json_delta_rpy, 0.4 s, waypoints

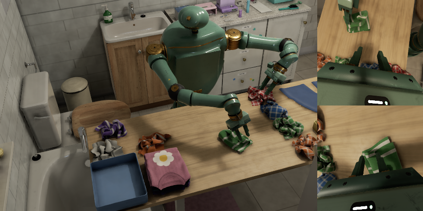R 648 69 59, 26 29 -92, 16 -95 -25, 34. L 496 249 200, 7 -57 -82, -100 0 -8, 45. Base. Camera 1736 -585 1243, -77 16 -62, 26 96 -7

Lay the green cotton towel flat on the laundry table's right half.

{"right": {"position": {"x": 7.7, "y": 3.3, "z": -25.6}}, "left": {"position": {"x": 0.0, "y": 0.1, "z": 0.0}}}
